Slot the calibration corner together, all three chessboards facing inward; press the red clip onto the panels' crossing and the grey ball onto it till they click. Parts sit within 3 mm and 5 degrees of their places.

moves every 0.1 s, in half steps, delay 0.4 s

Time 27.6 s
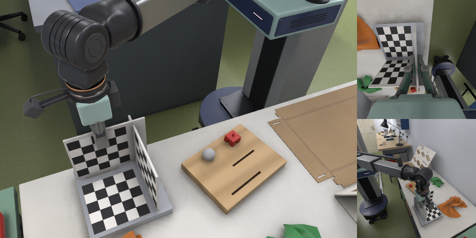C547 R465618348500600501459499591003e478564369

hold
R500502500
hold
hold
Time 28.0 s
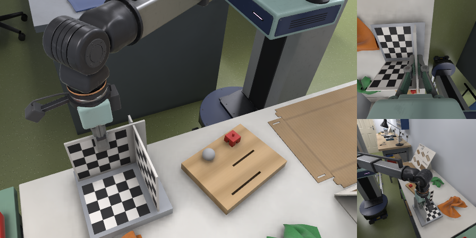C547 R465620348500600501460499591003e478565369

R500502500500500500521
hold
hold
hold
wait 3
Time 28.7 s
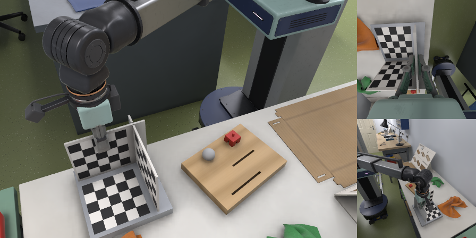C547 R465620348500600501460499591026e478566369

hold
R500478500
R500454500
R500424500
R506408502
R526422507500498500500
R552450517500494500500
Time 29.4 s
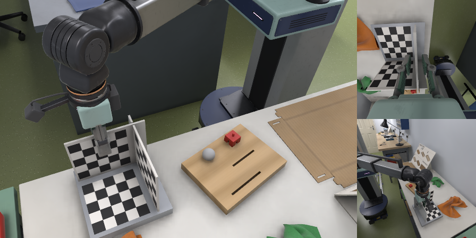C547 R465617348500600501460499591027e478563369

R585478528500490500500
R609494536500488500500
R625500541500486500500
R629506543500486500500
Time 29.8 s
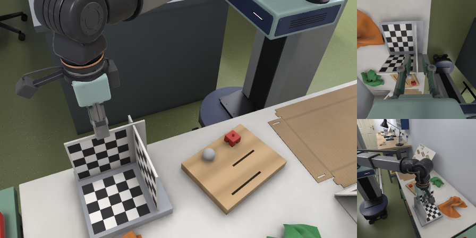C547 R468605349500600501459499591027e481552370

R627522543500486500500
R623542541500488500500
R619558538500488498500
R617566538500488498500
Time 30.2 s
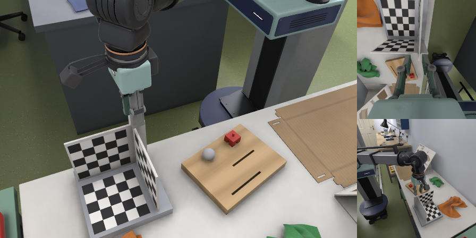C547 R487604355500600501452499588027e499552377

R617570538500486498500
R617572538500488500500
R613570538500488500500
R607566536498488500500
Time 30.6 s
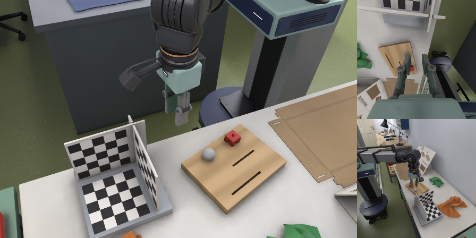C547 R507612362500600501446499584027e517559384

R593556532498490498500
R579548526500492498500
R560536519500494498500
R540524513
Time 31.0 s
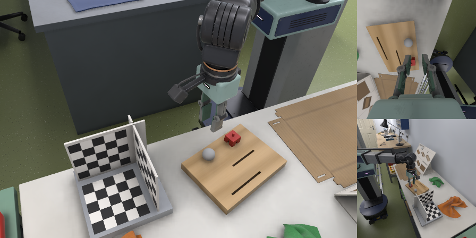C547 R526624368499600501440499580027e534569391

R522514506
R510506504500498500500
hold
hold
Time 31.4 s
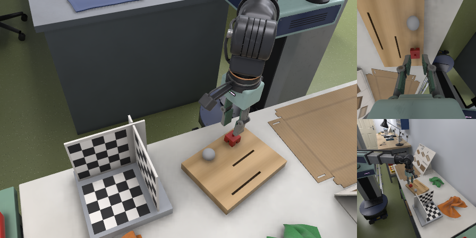C547 R537630372500600500437500578027e543575396

hold
R500514500
R498526500
R498534498
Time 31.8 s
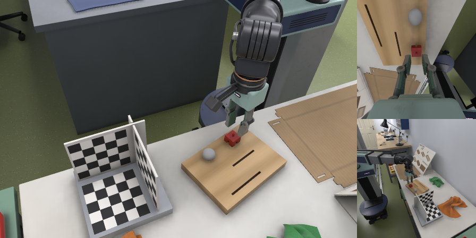C547 R538631372500600500436500577027e544576396

R498528498
R500518500
R500510500
hold
R500500500500500500473
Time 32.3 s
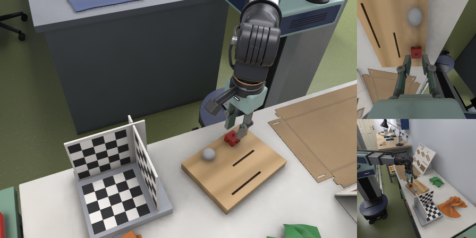C547 R538635372500600500436500577027e544579396

R500500500
hold
hold
hold
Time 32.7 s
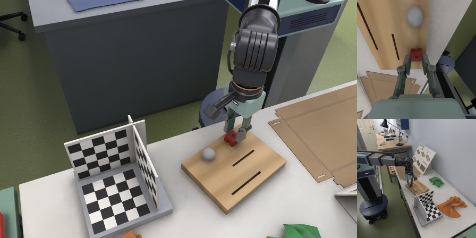C547 R538637372500600500436500577027e544580396

hold
hold
hold
R500486500
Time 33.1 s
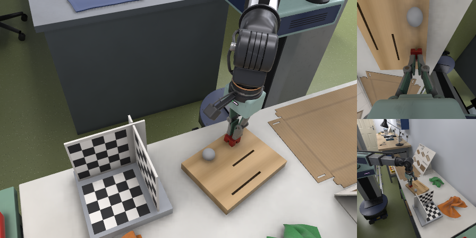C547 R538637372500600500436500577004e544580396

R500470500
R500448500
R496436500
R478426494500504500500
R454422487500506500500
R424424476500510500500
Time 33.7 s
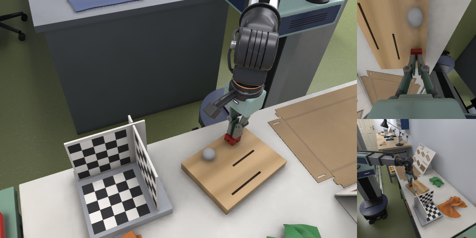C547 R538634372500600500436500577004e544577396

R403428472500514500500
R391432468500516500500
R385434466500516500500
R383434466500516500500
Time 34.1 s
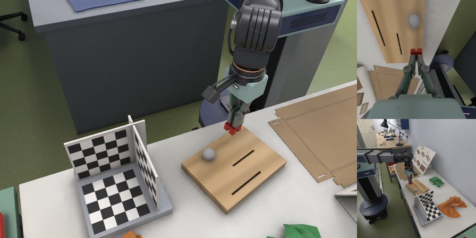C547 R534622371500600500438500578004e539567394

R383434466500516500500
R383438466500516500500
R383442468500516502500
R385458468500516502500
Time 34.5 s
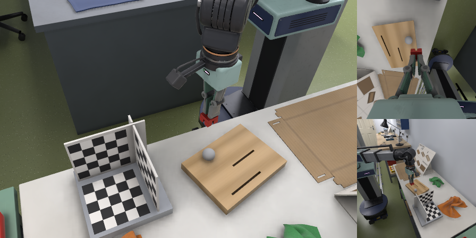C547 R516611365500600500445500583004e523557388

R391474468500514502500
R409496474500512500500
R432512481500508500500
R460522489
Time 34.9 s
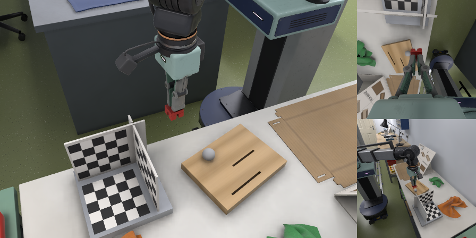C547 R497601360500600500452500588004e505548381

R482524494
R494518498
hold
hold
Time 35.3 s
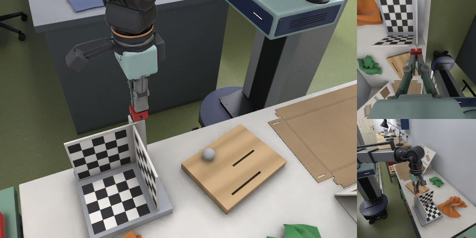C547 R483600356501600500458500591004e494548377

hold
R500502500502502500500
R500504500
R500508500
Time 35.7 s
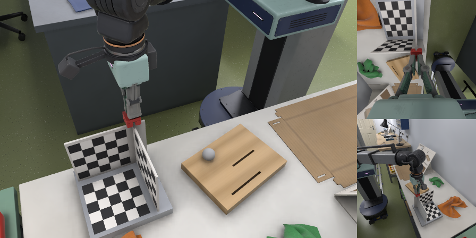C547 R481603355500600500459500591004e493550377

R500510500
R500510500500500502500
R500512500
R500516500
R500520500
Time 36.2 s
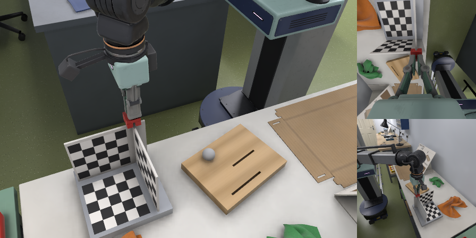C547 R481603355500600501459499591004e493551376

R500524500
R500524500
R500524500
R500528500
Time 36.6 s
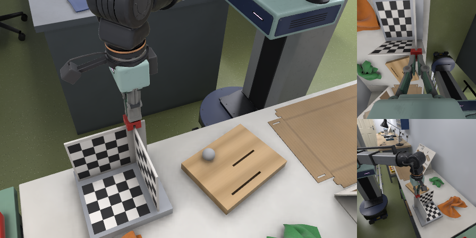C547 R481606355499600501459499591004e494553377

R500528500
hold
R500514498
R500502500
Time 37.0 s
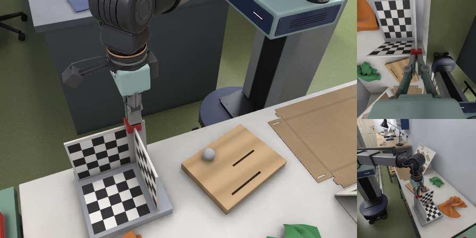C547 R481607355499600500459499591004e494555377

R500500500
hold
hold
R500500500500500500521
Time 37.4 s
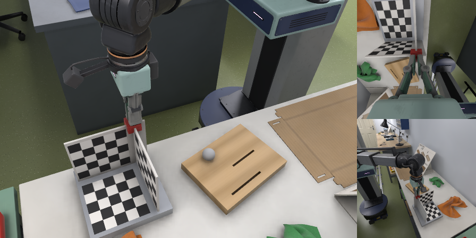C547 R481608355499600500459500591004e494555377

hold
hold
hold
hold
hold
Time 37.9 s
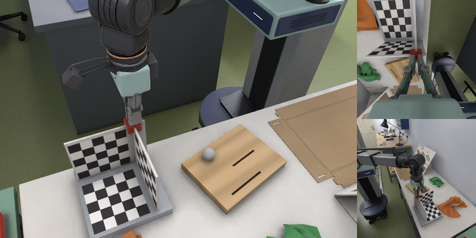C547 R481608355499600500459499591005e494555377

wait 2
R500480500
R502462500
R512454500
R526462503500500498517
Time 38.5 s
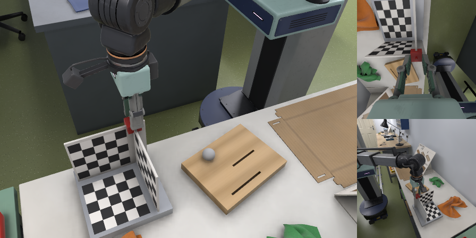C547 R481608355499600500459499591027e494555377

R552486505
R576510506
R594542506
R600568506
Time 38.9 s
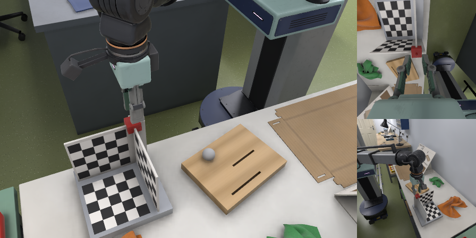C547 R483601355499600500459500591028e495549377

R600588508
R598596508
R594596508
R588592508
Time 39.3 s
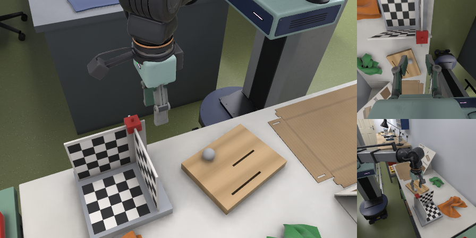C547 R496606356500600500459500591044e507554378

R576580506
R564566505
R546548503
R532534503
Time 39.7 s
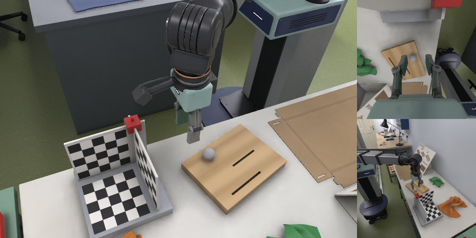C547 R512622358500600501459499591044e521567381

R518518502
hold
R502502500
hold
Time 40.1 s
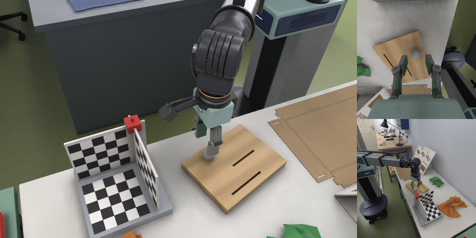C547 R521631358500600500459500591044e529575382

hold
R500500500
R500502500
R500512500
R500526500
R500538500
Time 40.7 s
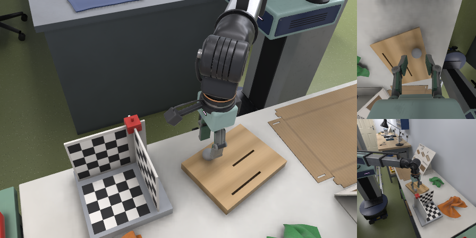C547 R522632358500600500459500591044e530576382

R500542500
R500536502
R500526502
R500516500
hold
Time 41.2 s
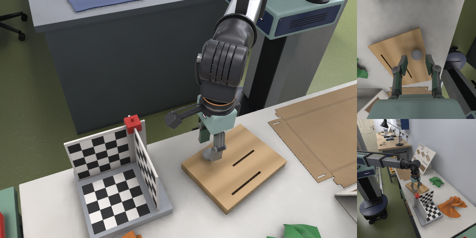C547 R522636358500600500459500591044e530581382

hold
R502500500500500500460
R500500500500500500460
R500500500500500500460
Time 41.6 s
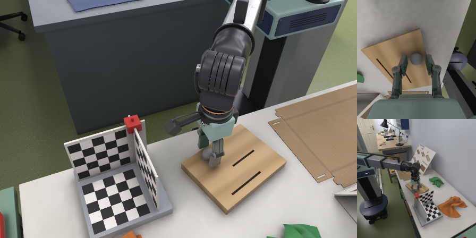C547 R522640359500600500459500591044e530584382

R500500500500500500469
hold
hold
R500486500
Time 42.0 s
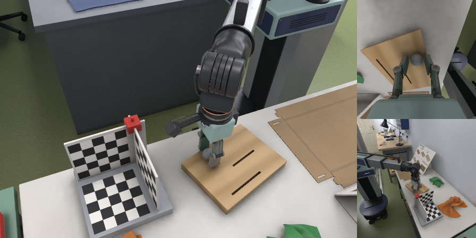C547 R522641359500600500459500591027e530584382

R500470500
R500448500
R496434500
R478418500
R456408497
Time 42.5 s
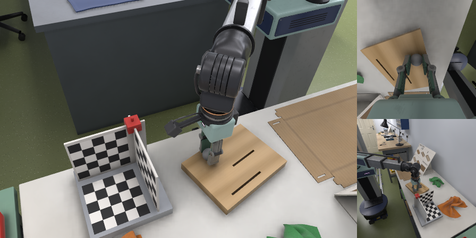C547 R522640358500600500459500591027e530582382

R430400495
R414400492
R402402492
R398404490
